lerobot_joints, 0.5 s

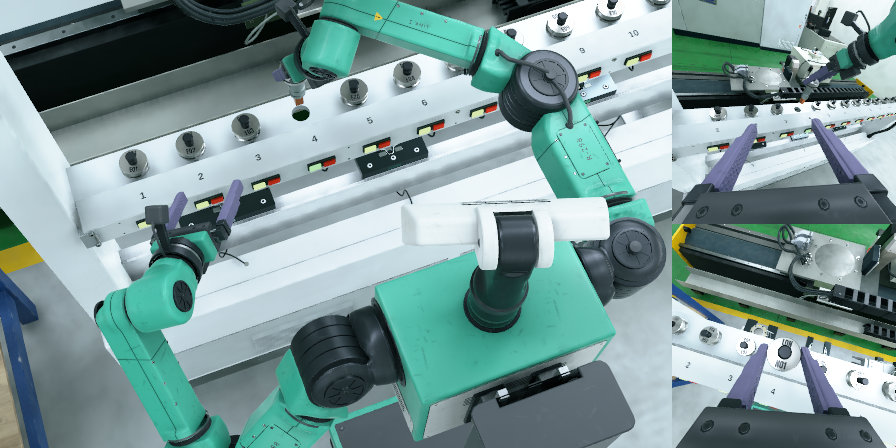R joints 98 4 -83 58 -109 77 44, 582 88 1060, 52 11 -85, 21 -98 0, 47. L joints -22 37 58 131 -88 79 -4, 390 281 1104, 78 -43 -46, -29 -89 34, 80. Torso joints 757. Camera -256 279 2338, 40 -11 -91, -34 -94 -3
{"right_j1.pos": 98.4, "right_j2.pos": 3.9, "right_j3.pos": -82.6, "right_j4.pos": 58.2, "right_j5.pos": -109.0, "right_j6.pos": 77.1, "right_j7.pos": 43.6, "right_grip.pos": 58, "left_j1.pos": -22.5, "left_j2.pos": 37.2, "left_j3.pos": 58.2, "left_j4.pos": 130.8, "left_j5.pos": -87.5, "left_j6.pos": 79.0, "left_j7.pos": -4.4, "left_grip.pos": 100, "t1.pos": 757.1}

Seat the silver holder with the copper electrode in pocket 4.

{"right_j1.pos": 95.8, "right_j2.pos": 4.2, "right_j3.pos": -84.4, "right_j4.pos": 59.1, "right_j5.pos": -111.0, "right_j6.pos": 74.2, "right_j7.pos": 45.2, "right_grip.pos": 46, "left_j1.pos": -22.5, "left_j2.pos": 37.1, "left_j3.pos": 58.3, "left_j4.pos": 130.8, "left_j5.pos": -87.4, "left_j6.pos": 79.0, "left_j7.pos": -4.5, "left_grip.pos": 100, "t1.pos": 757.3}
